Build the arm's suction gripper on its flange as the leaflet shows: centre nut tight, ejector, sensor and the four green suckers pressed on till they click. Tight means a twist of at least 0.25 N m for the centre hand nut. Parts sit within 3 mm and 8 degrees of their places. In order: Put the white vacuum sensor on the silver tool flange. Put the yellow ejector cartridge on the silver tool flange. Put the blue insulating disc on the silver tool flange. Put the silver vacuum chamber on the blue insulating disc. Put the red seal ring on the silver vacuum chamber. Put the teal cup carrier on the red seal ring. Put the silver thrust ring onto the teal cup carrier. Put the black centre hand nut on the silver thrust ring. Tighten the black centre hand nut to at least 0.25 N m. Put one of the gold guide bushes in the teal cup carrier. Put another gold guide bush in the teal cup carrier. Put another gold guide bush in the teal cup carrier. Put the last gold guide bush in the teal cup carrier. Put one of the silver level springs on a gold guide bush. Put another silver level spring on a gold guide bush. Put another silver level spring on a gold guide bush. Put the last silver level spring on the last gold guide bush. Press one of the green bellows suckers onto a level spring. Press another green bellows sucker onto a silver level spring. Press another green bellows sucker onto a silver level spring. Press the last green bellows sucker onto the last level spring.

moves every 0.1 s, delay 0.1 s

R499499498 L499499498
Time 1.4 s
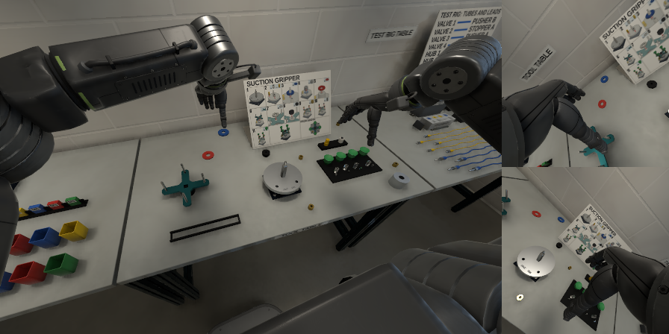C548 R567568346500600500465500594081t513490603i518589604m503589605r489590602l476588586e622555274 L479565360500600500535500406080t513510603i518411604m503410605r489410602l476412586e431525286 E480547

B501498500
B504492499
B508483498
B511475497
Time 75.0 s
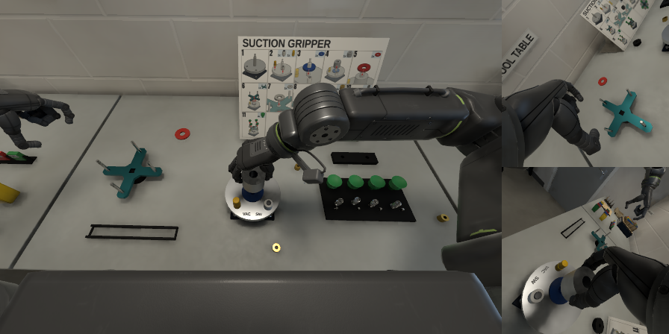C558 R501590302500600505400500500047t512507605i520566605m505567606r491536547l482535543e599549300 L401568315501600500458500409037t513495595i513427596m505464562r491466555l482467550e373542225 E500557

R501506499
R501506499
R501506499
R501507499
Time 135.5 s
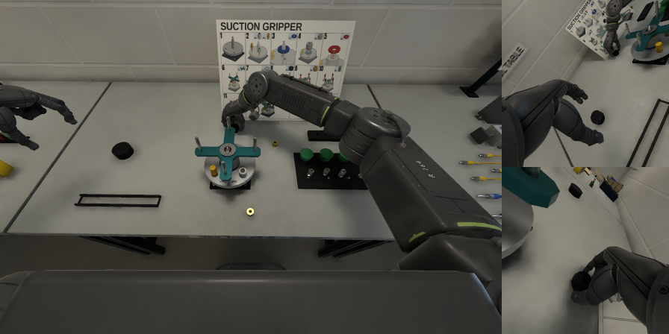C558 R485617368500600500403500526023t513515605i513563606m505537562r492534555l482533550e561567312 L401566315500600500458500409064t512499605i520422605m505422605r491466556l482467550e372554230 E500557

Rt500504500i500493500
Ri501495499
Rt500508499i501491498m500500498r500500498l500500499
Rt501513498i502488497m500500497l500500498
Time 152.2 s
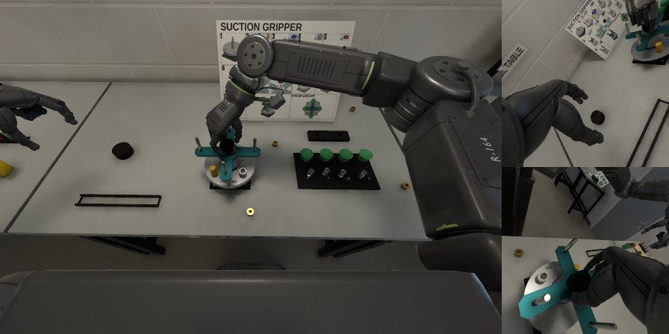C558 R486588324499600500419499442028t512511604i513567605m506537561r492534554l482533548e572544312 L401566315500600500458500409064t512499605i520422605m505422605r491466556l482467550e372554230 E500557

Rm500500501
Rl500500501
hold
R502501499
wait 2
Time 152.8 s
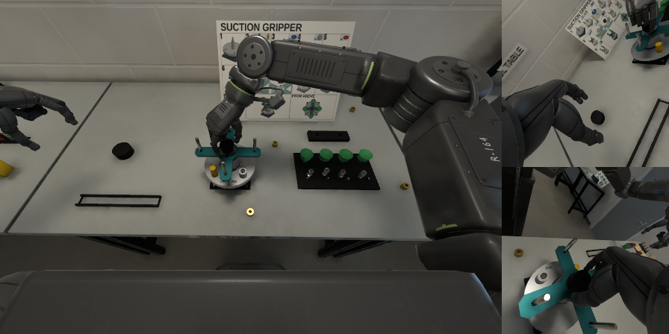C558 R486588325499600500418499442028t512511604i513567606m506537562r492534556l482533550e572545312 L401566315500600500458500409064t512499605i520422605m505422605r491466556l482467550e372554230 E500557

hold
hold
R501499499500501500500t500504500i500495500
R501499499500502500500t500505500
R501499499500503500500t500505500i500495500
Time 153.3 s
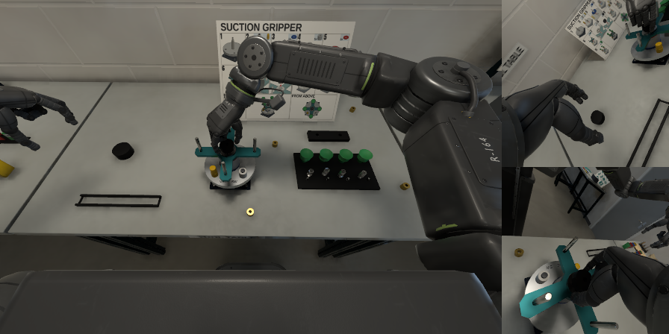C558 R486588325499600500418499443024t513514604i513564606m506537562r492534556l482533550e572545312 L401566315500600500458500409064t512499605i520422605m505422605r491466556l482467550e372554230 E500557

R501500499500506500500t500504500i500499500
R501500499501522499500t500504500
R501500499501541499500t500502500i500495499e522480492
R501499499501556500500t501507499i501488498m500500498r500500498l501500499
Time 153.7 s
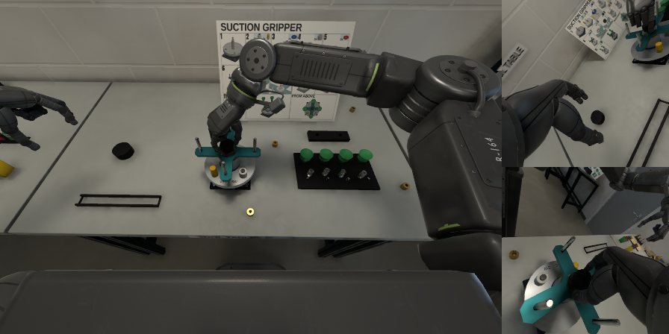C558 R486589325501600500408501461021t512517605i513564606m506537562r492534556l482533550e576542311 L401566315500600500458500409064t512499605i520422605m505422605r491466556l482467550e373554230 E500557

R501499498501564501500t502513497i502483496m500500497l501500498
R501498498501566502500t502513497i502483496r500500497e508447486
R502498498500565503500t502514497i501482496m500500497l500500498
R501498498500565503500i501483496m500500497r500500498l500500498
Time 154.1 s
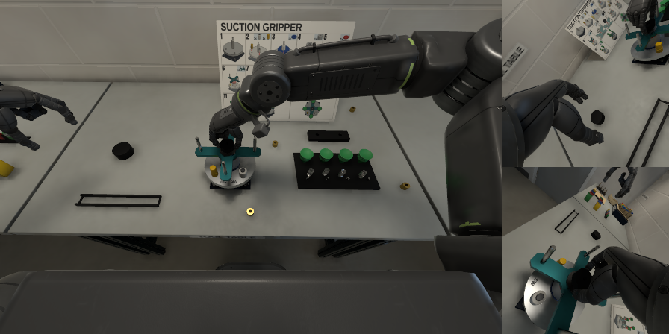C558 R486589325502600500405502531019t512518604i513562605m506537559r492534553l482533548e580527307 L401566315500600500458500409064t512499605i520422605m505422605r491466556l482467550e372554230 E500557

R501498498501566503500r500500498
R501497499502552502500m500500497r500500498l500500498e475485503
R501497499503532502500
Rm500500498r499500498l500500498
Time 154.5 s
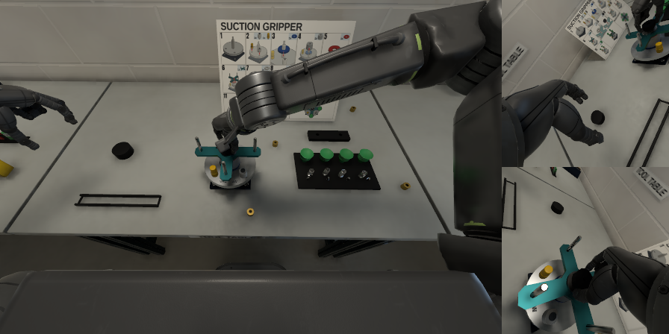C558 R486589324500600499439501579019t512518604i513562605m506537556r492534551l482533546e574522307 L401566315500600500458500409064t512499605i520422605m505422605r491466556l482467550e373554230 E500557

Rm500500498r499500498
hold
Rm500501498r500501498l500501499
hold
hold
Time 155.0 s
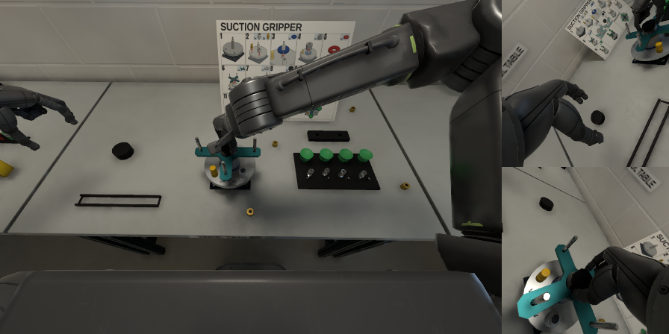C558 R486589324500600500442500582020t512518604i513562605m506538553r492535548l482534544e572521308 L401566315500600500458500409064t512499605i520422605m505422605r491466556l482467550e372554230 E500557

hold
R501497499
R500497499500500500500
hold
hold
R501497499
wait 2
R501497499500498500500t502509498i501491498
R501498499500493500500t500502500i500498500
R501498498500475500500t500499500i500501500
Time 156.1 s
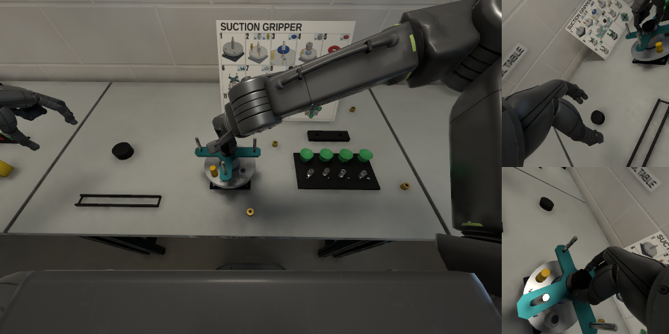C558 R486588324500600500441500581020t512517605i513561605m506538553r492535548l482534544e573521307 L401566315500600500458500409064t512499605i520422605m505422605r491466556l482467550e372554230 E500557

R501499498500457500500t500499500i500502500
R502499498500444500500t499499500i500502500
R502499499500439501500t499498500i500502500
R501499500500436502500t500495500i500503500m500499503r500500502l500500501
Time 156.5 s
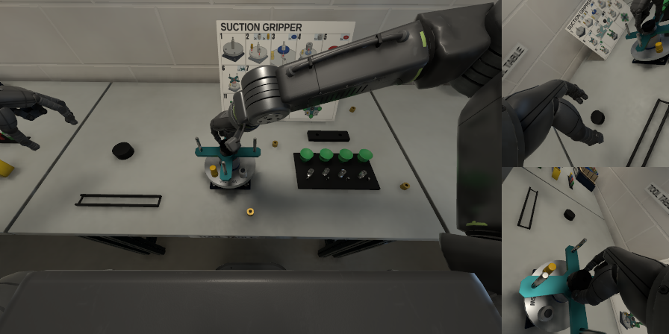C558 R486588324502600500411502546024t512515605i512565606m506538553r492535548l482534544e579525307 L401566315500600500458500409064t512499605i520422605m505422605r491466556l482467550e372554230 E500557

R500499500499434502500t500496500m500500505l500499503
R500499499499432502500t501498500m500500505r500499505
R500499498498432502500m500500505r500499503l501498503e471541515
R500498498498447503500i500499500m500499504r500500502l501499503
